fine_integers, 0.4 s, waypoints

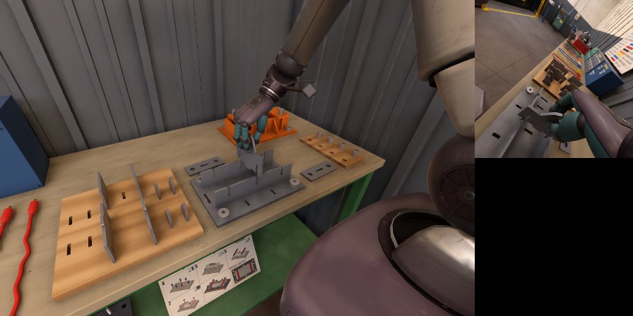R 486 -12 125, 3 4 -100, -2 100 4, 1, tips 15 38 124, 24 55 125, 6 55 126, -10 42 56, -22 41 51. Base. Camera 60 273 434, 71 -42 -56, -50 -87 1
48569,-1236,12520,-262,31083,591,119,1509,3846,12426,2398,5470,12529,567,5459,12584,-990,4234,5618,-2168,4149,5123,0,0,0

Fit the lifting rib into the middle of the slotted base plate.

48578,-1259,11448,-417,31052,770,0,1621,5349,11896,2200,4734,12247,534,4686,12208,-1005,4222,5627,-2096,4060,5188,0,-9,1
